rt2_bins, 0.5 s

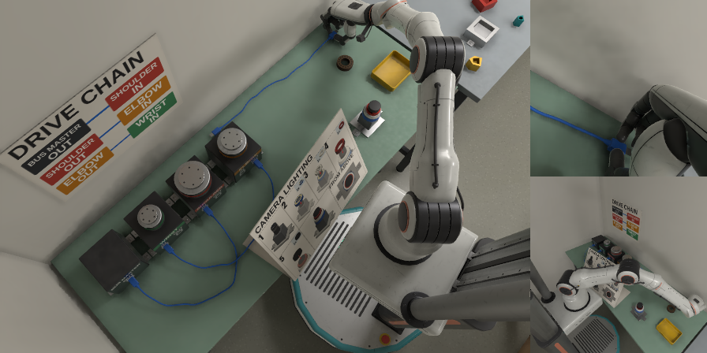R 607 -554 4, 19 5 -98, 96 -20 17, 2, tips 24 49 154, 26 82 156, 9 61 98, -14 57 88, -30 57 79. Base. Camera 233 398 1245, 20 -27 -94, -82 -57 -1

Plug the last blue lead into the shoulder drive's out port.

0 129 127 151 128 128 128 255 128 128 128 128 128 128 128 129 124 127 129 124 127 129 124 128 128 128
